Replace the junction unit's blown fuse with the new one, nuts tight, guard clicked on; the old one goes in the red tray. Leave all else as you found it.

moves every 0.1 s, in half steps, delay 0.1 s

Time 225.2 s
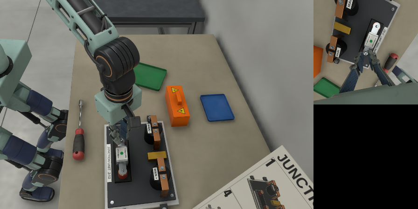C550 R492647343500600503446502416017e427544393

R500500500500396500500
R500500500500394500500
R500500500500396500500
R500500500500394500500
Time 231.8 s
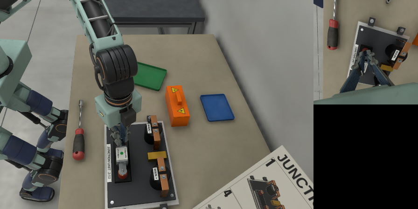C550 R491650343500600498579501561009e444561414

R500500500500498500514
R500500500500500500507
hold
hold
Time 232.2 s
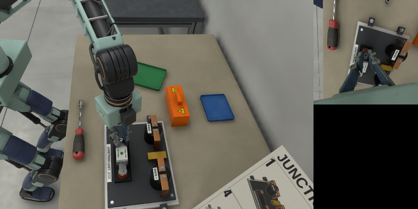C550 R491650343500600498579501561018e444561414

R500498500
R500488500
R500478500500496500500
R500482500500484500500
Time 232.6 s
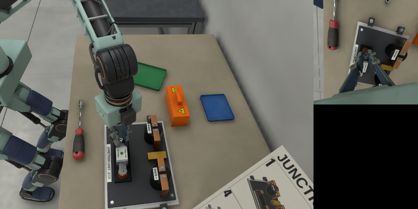C550 R491649343500600498579502561017e444561414

R500492500500466500500
R500500500500436500500
R500500500500408500500
R500500500500396500500
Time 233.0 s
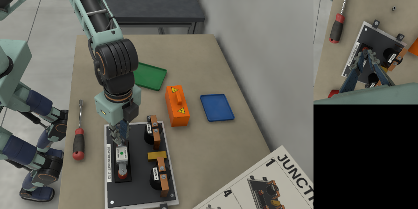C550 R491647343500600498559502581017e442558413

R500500500500394500500e483480484
R500500500500396500500
R500500500500394500500
R499498498500396498500
